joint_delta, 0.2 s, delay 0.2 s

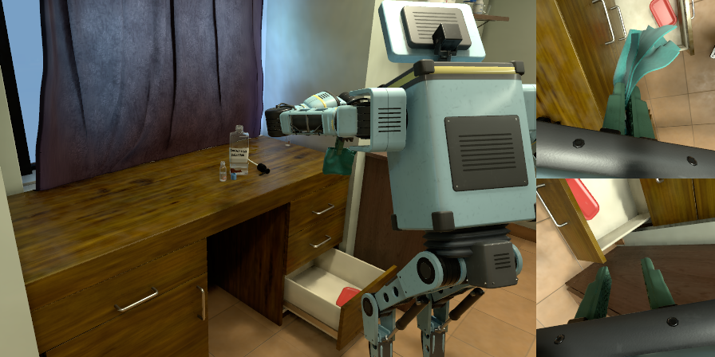R joints 10 50 -42 111 -8 -24 -40, 332 -224 605, 61 37 -70, 66 24 71, 36. L joints 103 40 -78 120 69 -95 -11, 471 150 912, 24 0 -97, -97 -3 -24, 4. Torso joints 403. Base. Camera -1010 862 1399, 90 -26 -36, -26 -96 4

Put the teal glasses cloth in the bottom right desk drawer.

L470485495481472486628501 B500500500
